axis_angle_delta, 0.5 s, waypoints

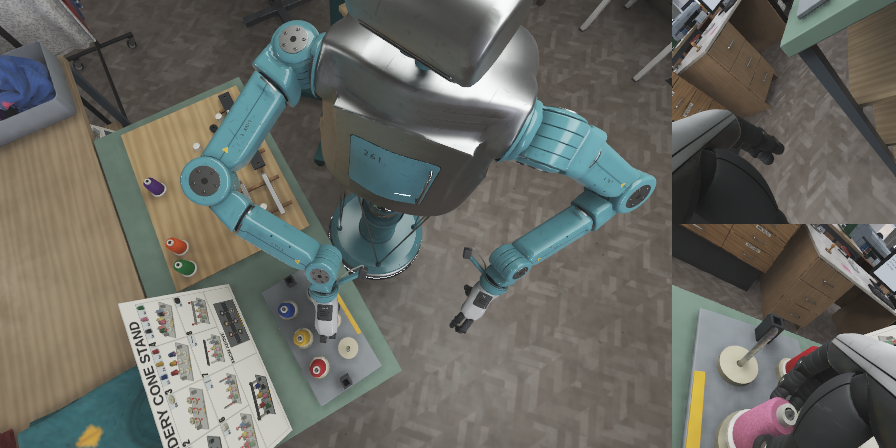R 480 4 80, 0 1 -100, 95 32 0, 29, tips 15 24 124, 22 69 125, 4 68 125. L 294 324 -14, 0 0 -100, -100 0 0, 96, tips 15 12 123, 21 -106 124, 4 -106 125. Base. Camera 477 44 928, -27 -15 -95, -41 91 -3

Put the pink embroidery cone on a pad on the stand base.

right position: 0.0 0.0 -0.7; rotation: 0.01 -0.09 -1.00 1.2; gripper: 1.5; thumb: 0.0 0.3 -0.1; index: 0.0 -0.2 0.0; middle: 0.0 -0.1 0.0
left position: 0.0 0.0 0.0
base: 0.0 0.0 0.0
